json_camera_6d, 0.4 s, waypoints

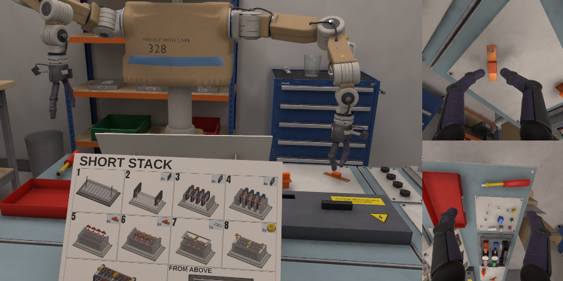R -487 -105 1275, -1 95 32, 9 -32 94, 126, tips 0 -74 146, 0 74 147. L 428 82 1301, -1 95 32, -73 21 -65, 28, tips 0 22 146, 0 -22 146. Base. Camera 537, 1 -95 -32
{"right": {"position": [-0.487, -0.105, 1.275], "rotation": [-0.996, -0.035, 0.079, 0.086, -0.322, 0.943], "gripper": 0.126, "thumb": [0.000, -0.074, 0.146], "index": [0.000, 0.074, 0.147]}, "left": {"position": [0.428, 0.082, 1.301], "rotation": [0.686, 0.240, -0.687, -0.727, 0.214, -0.652], "gripper": 0.028, "thumb": [0.000, 0.022, 0.146], "index": [0.000, -0.022, 0.146]}, "base": [0.000, 0.000, 0.000]}

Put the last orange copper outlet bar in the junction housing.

{"right": {"position": [-0.487, -0.105, 1.275], "rotation": [-0.996, -0.035, 0.079, 0.086, -0.322, 0.943], "gripper": 0.126, "thumb": [0.000, -0.074, 0.146], "index": [0.000, 0.074, 0.147]}, "left": {"position": [0.427, 0.107, 1.310], "rotation": [0.686, 0.243, -0.686, -0.728, 0.207, -0.654], "gripper": 0.028, "thumb": [0.000, 0.022, 0.146], "index": [0.000, -0.022, 0.146]}, "base": [0.000, 0.000, 0.000]}
